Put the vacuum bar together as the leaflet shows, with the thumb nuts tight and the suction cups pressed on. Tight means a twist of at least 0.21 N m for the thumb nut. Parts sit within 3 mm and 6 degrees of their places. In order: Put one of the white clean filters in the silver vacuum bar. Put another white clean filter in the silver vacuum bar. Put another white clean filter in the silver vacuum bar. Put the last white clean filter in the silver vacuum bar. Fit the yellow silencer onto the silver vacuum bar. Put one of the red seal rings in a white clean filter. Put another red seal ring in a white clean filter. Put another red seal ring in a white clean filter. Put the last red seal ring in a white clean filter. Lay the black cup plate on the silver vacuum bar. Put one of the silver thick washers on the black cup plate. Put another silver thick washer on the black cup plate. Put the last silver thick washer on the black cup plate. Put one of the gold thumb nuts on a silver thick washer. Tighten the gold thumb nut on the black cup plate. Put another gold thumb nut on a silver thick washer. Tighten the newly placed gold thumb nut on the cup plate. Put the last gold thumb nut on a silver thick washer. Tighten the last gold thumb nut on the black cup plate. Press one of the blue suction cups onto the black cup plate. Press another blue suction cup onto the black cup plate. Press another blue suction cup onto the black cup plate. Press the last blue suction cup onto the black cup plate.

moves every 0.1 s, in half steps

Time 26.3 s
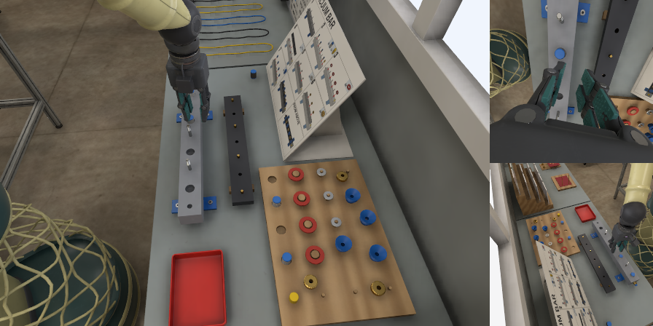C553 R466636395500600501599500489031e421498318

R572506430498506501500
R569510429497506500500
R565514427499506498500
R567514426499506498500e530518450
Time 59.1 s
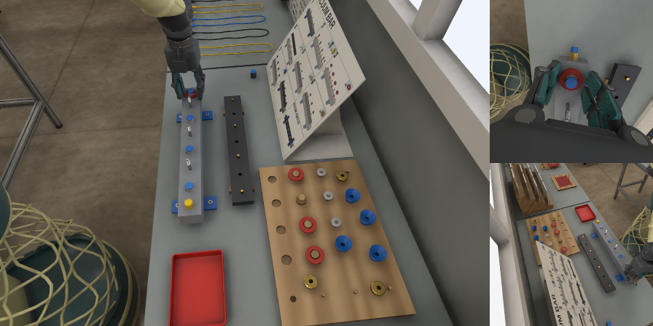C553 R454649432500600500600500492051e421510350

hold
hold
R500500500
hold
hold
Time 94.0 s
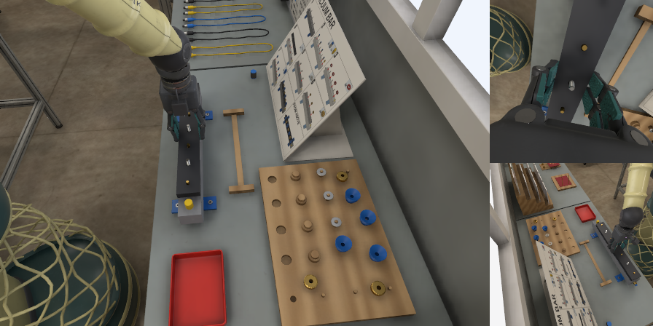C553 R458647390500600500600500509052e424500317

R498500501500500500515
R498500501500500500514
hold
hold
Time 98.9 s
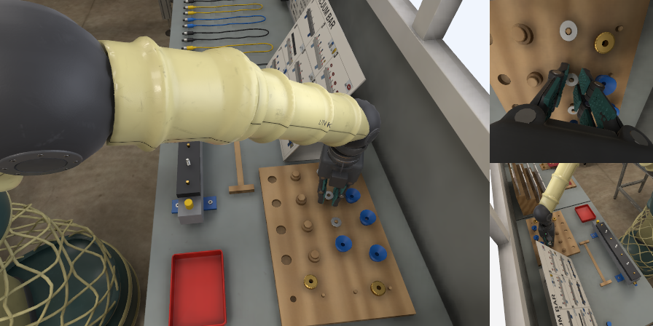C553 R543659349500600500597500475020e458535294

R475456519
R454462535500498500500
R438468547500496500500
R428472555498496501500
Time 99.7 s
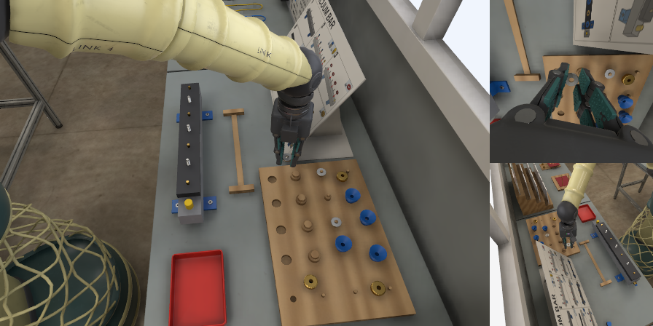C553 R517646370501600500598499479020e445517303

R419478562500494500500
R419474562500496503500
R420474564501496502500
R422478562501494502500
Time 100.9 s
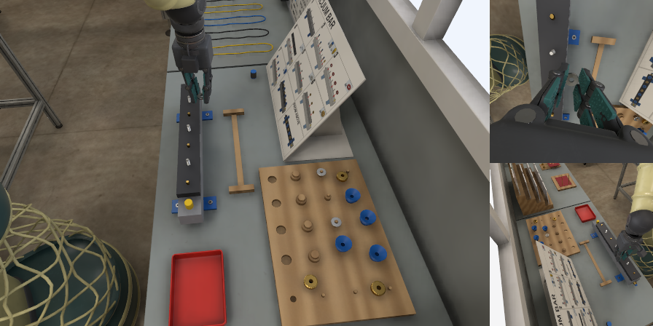C553 R464633412500600500600500490020e421500328

R444522545
R468530527
R487522510
R497508502501500502500
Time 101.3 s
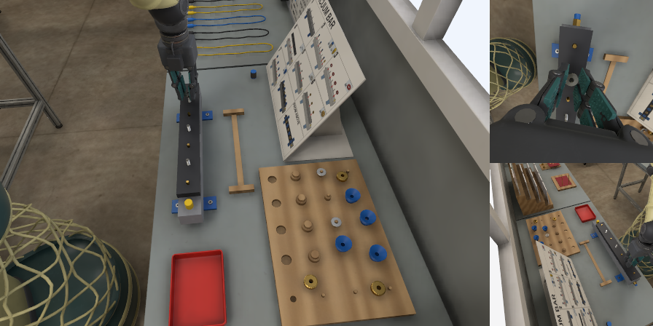C553 R455639419501600500600499491020e417501337

hold
hold
hold
R502502496
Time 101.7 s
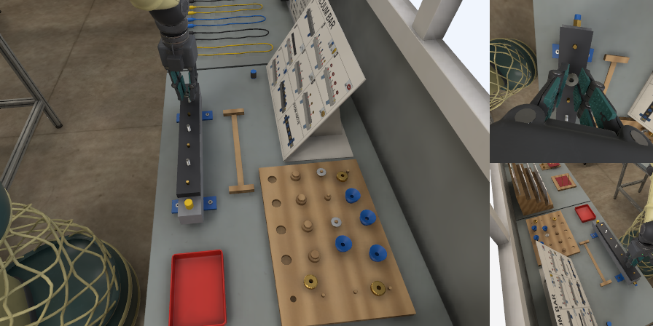C553 R455639419500600500600500491020e418501336

R501504494
R499506496
R499508498
R500510500
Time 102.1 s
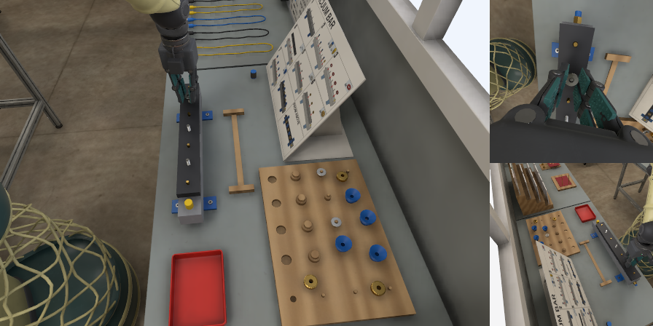C553 R455640418500600500600500491020e418502336

R500512500
R500510500
R500510500
R500510500
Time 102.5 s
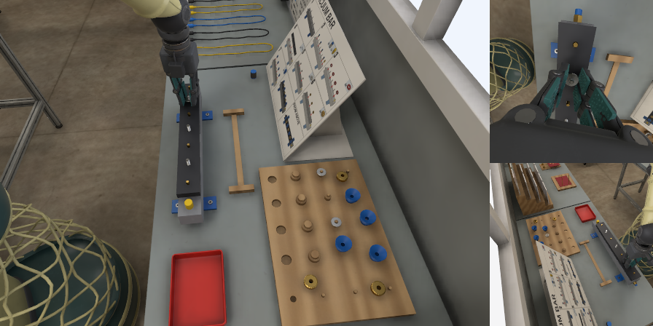C553 R455643418500600500600500491020e419503338

R500510500
R499506498
hold
hold
hold
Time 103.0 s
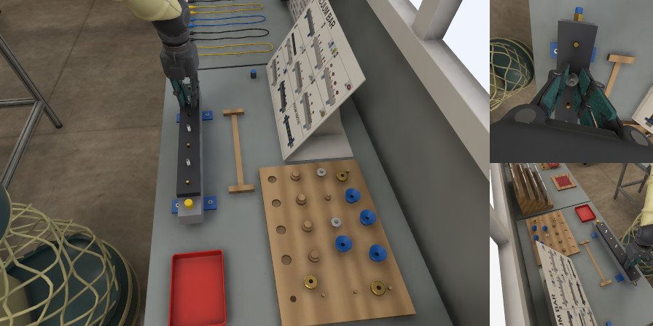C553 R455644418500600500600500491020e419503338

R500500500500500500515
hold
hold
hold
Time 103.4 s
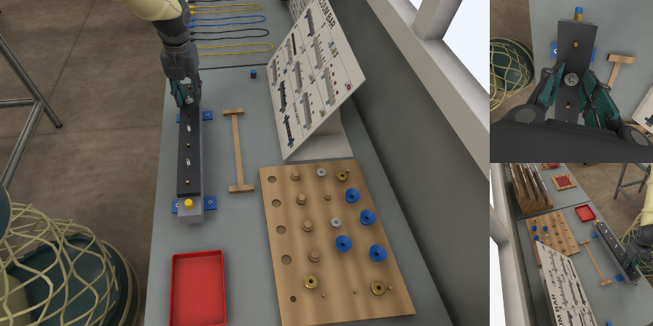C553 R455644418500600500600500491035e419503338

hold
hold
R500476503
R501454502
R511454491
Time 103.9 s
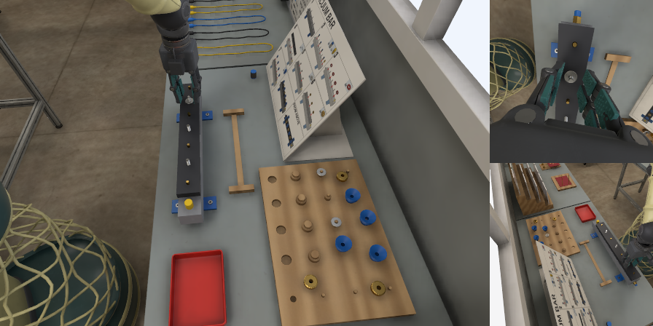C553 R456639418500600500600500491035e418501336

R530466480
R558480463
R576488452
R583496447
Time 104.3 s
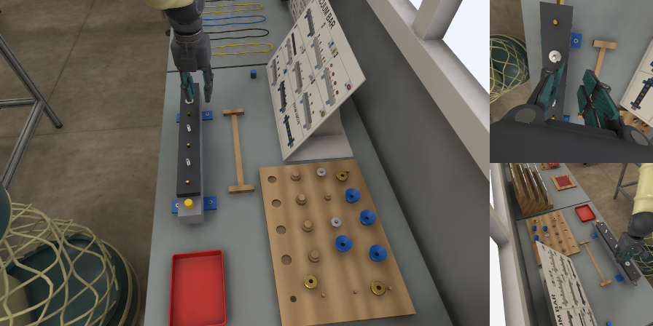C553 R467634410500600500600500491035e422501327

R584498448
R583502447e543522454
R586502447
R587502443
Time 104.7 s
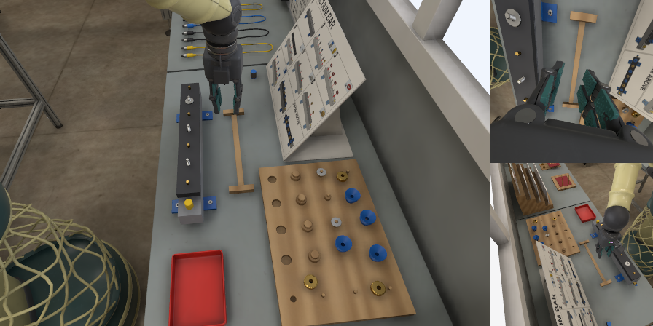C553 R486634399500600500600500491035e431506317

R586502442
R586504442
R586504442
R586506442
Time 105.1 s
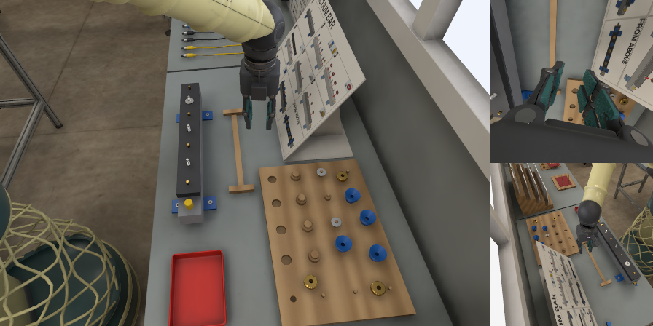C553 R505634386500600500600500491035e439512308

R585508443
R586510447
R587514449
R585524453e540548480
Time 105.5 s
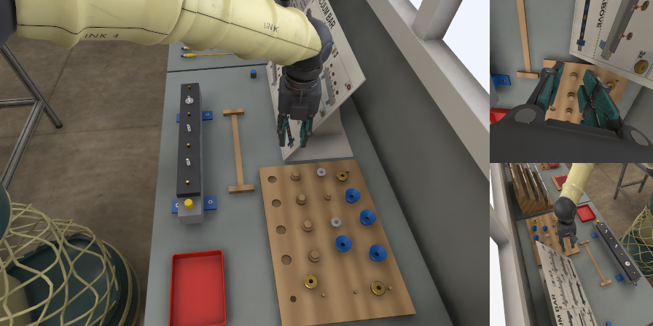C553 R524637373500600500600500491035e447520302

R580534459e543554487
R569552472
R555566483
R530566497
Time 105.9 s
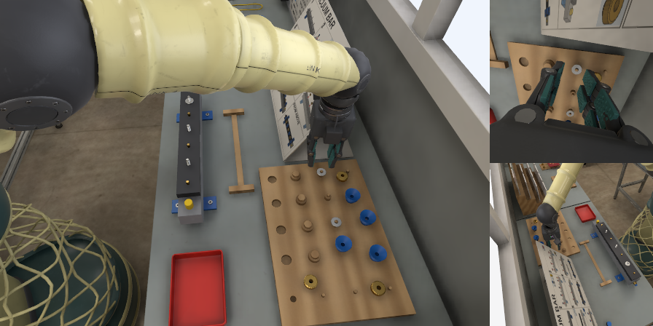C553 R540648366499600500600501491035e457533302

R510552507
R499528508
R496508505
hold
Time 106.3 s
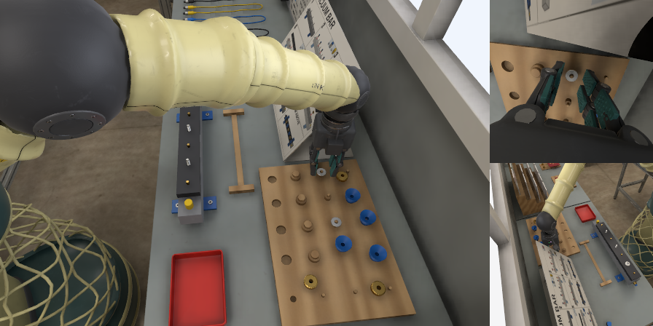C553 R541655367500600500600500491035e459537304

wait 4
R498498501
hold
hold
R498510501
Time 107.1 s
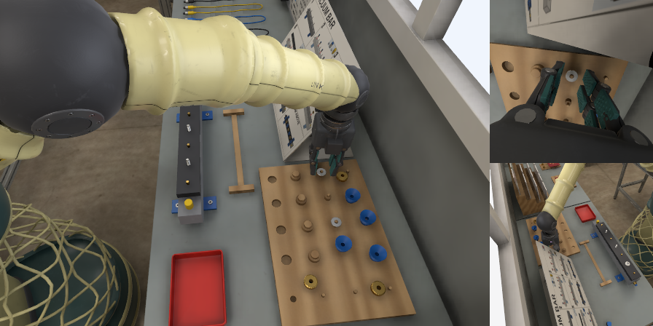C553 R541655367500600500600500491035e459536304

R500522500
R500524500
R500518500
R499508498
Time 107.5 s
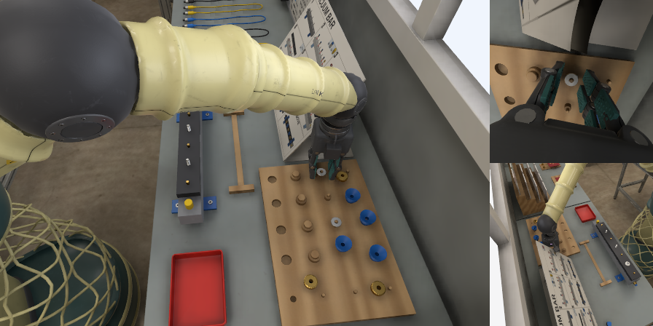C553 R542660367500600500600500491035e460539305

hold
R500500500500500500465
hold
R498500501
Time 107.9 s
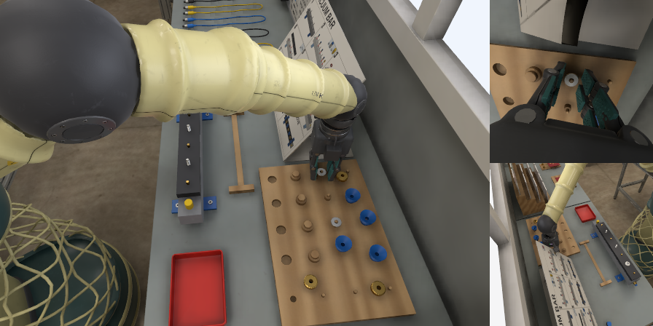C553 R542660367500600500600500491021e460539305

R498498501
hold
hold
hold
R498472501
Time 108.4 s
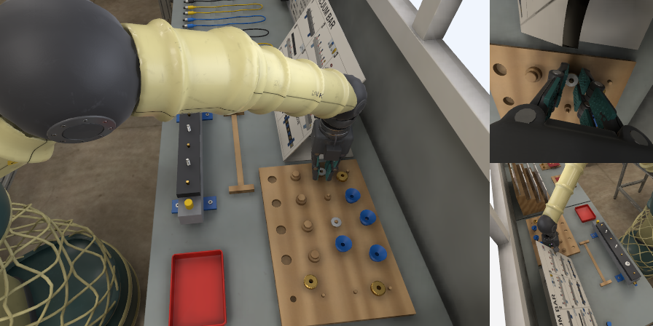C553 R542660367500600500600500491020e460539305

R497444502
R485436504
R469444509
R442454517e469452489
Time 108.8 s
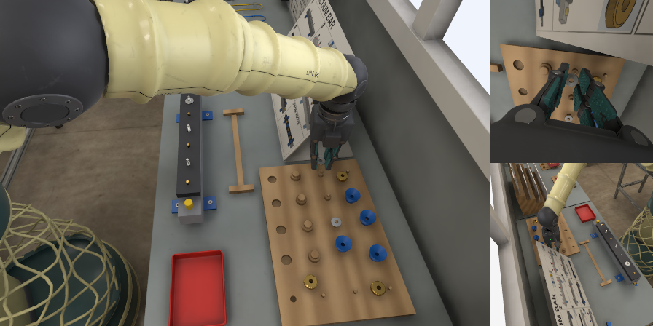C553 R538648368500600500600500491020e456531303

R415462524
R401466528
R397470531
R400478531
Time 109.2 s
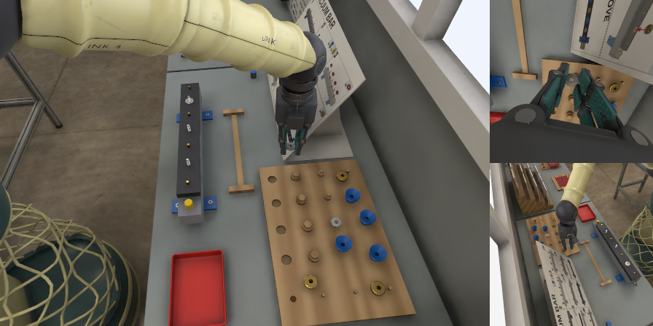C553 R518641374501600500600499491020e446518303

R401482528
R399482529
R397480531
R397482531e457460510
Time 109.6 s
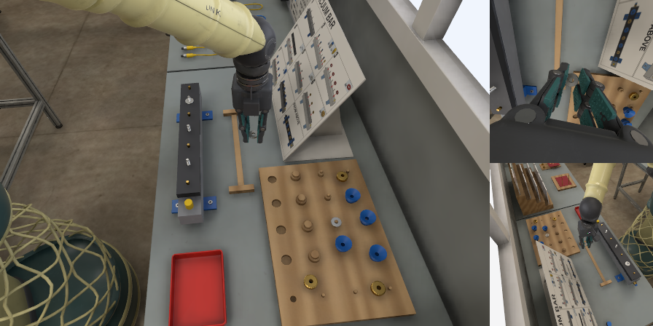C553 R496637380501600500600499491020e435507306

R399484529
R401488528
R400492531
R399496529
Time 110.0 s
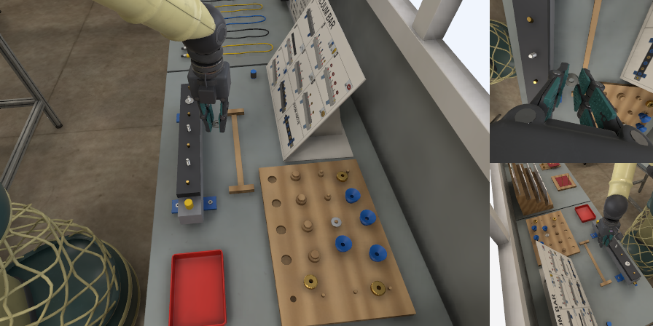C553 R474634387501600500600499491020e424498309

R405504524
R429518516
R457528510
R482522506
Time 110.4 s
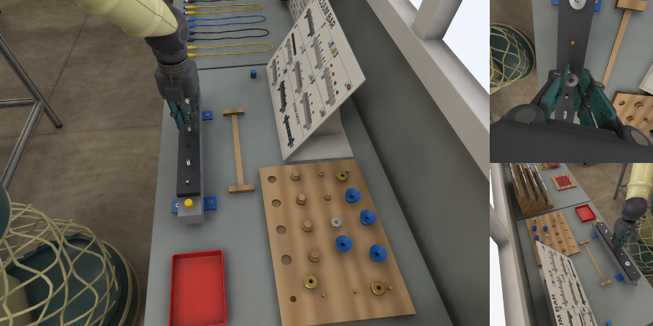C553 R458638391501600500600499491020e418495315

hold
hold
hold
R500500500
hold
